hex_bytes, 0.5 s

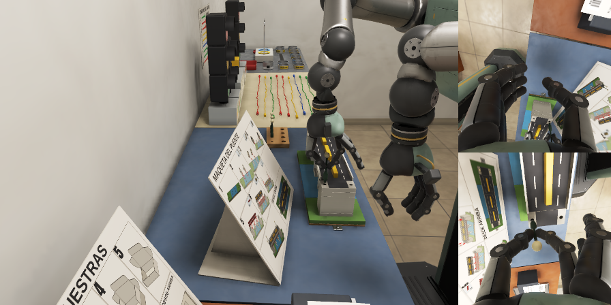R 241 463 897, 10 100 -1, 99 -10 -8, 0, tips 0 -9 145, 23 83 142, 0 8 147, -23 83 142. L 327 434 641, 6 100 0, -100 6 -2, 25, tips 0 22 145, 23 -21 147, 0 -21 147, -23 -21 147. Base. Camera 636, -1 43 90, 100 3 0

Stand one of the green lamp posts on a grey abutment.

80B80281E7FB820803FFF800800800800800800800800800800800800800800800800800800CB7800800800800800800800800800800800800800800800
